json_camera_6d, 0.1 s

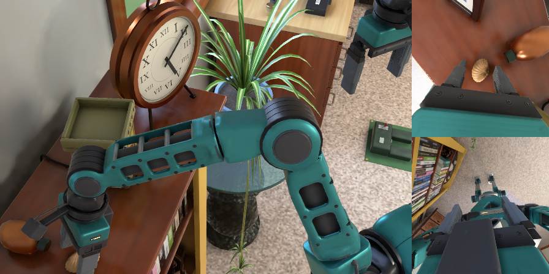R 296 -109 847, 0 67 75, 90 -33 30, 94. L -225 209 831, -26 76 60, -54 -63 56, 62. Camera 788, 0 -67 -75
{"right": {"position": [0.296, -0.109, 0.847], "rotation": [-0.446, -0.668, 0.596, 0.895, -0.331, 0.299], "gripper": 0.094}, "left": {"position": [-0.225, 0.209, 0.831], "rotation": [-0.801, 0.179, -0.572, -0.540, -0.628, 0.560], "gripper": 0.062}}

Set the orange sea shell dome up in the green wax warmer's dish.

{"right": {"position": [0.296, -0.109, 0.847], "rotation": [-0.446, -0.668, 0.596, 0.895, -0.331, 0.299], "gripper": 0.094}, "left": {"position": [-0.225, 0.213, 0.836], "rotation": [-0.801, 0.179, -0.572, -0.540, -0.628, 0.560], "gripper": 0.062}}
